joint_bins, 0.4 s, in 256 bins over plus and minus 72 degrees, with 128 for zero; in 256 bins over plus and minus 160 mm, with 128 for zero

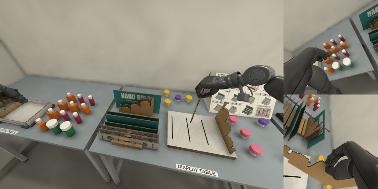R joints 72 75 -62 101 100 -55 -37, 495 -341 1136, 31 -3 -95, 57 81 16, 0, tips 15 39 124, 24 54 125, 7 55 125, -10 43 56, -22 42 50. L joints 68 96 -41 118 90 -78 25, 357 429 1216, 1 0 -100, -100 0 -1, 96, tips 15 12 123, 21 -106 124, 4 -106 125, -13 -107 122, -28 -104 102. Torso joints 387. Base. Head -3 39. Camera 76 -5 1492, 78 -5 -62, -6 -100 0

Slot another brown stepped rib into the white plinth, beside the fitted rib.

108 132 129 102 167 112 63 0 128 128 128 128 128 128 128 128 128 128 128 128 128 128 128 128 128 128 128 128 128 128 255 128 128 128 128 128 128 128 128 128 128 128 128 128 128 128 128 128 128 128 128 128
